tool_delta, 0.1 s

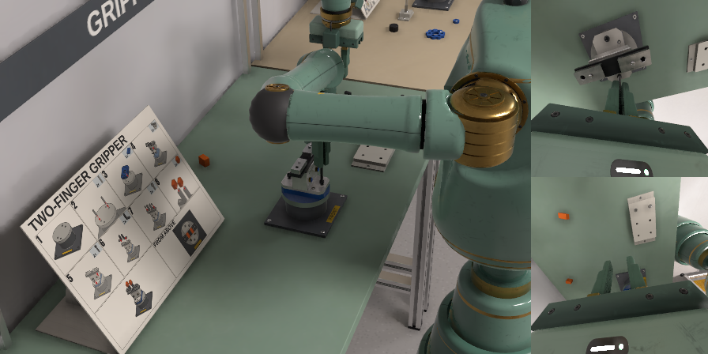R 113 850 1597, 0 100 0, 92 0 -39, 26. L 64 928 1357, 0 100 0, 80 0 60, 4. Base. Camera 1923, -3 58 81, 100 6 0

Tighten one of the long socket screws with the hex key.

R500500500 L499500500500500558496 B500500500
